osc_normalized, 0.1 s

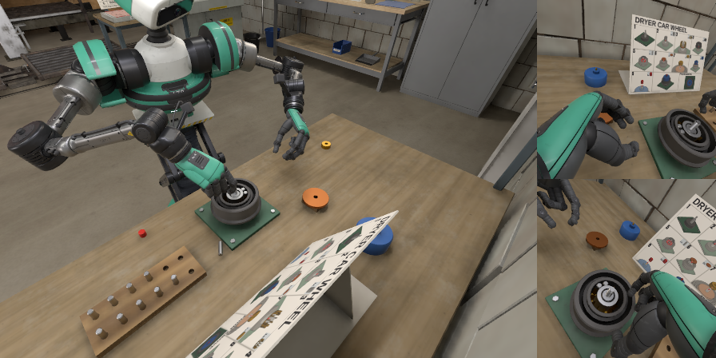R 551 -70 988, -13 12 -98, 81 58 -4, 39, tips 15 10 117, 15 84 118, 6 44 74, -10 41 65, -21 39 59. L 525 157 992, 13 -73 -67, -98 -17 0, 28, tips 15 -25 124, 24 -68 125, 6 -68 125, -10 -41 66, -22 -40 60. Base. Camera 1032 -234 1471, -61 41 -68, 56 83 0

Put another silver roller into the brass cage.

[0.034, -0.153, -0.062, 0.076, 0.061, 0.099, 0.46, 0.002, 0.024, -0.003, 0.001, -0.021, -0.003, 0.000, 0.000, 0.000, 0.000, 0.000, 0.000, 0.000, 0.000, 0.000, 0.000, 0.000, 0.000, 0.000, 0.000, 0.000, 0.41, 0.000, 0.000, 0.000, 0.000, 0.000, 0.000, 0.000, 0.000, 0.000, 0.000, 0.000, 0.000, 0.000, 0.000, 0.000, 0.000, 0.000, 0.000]
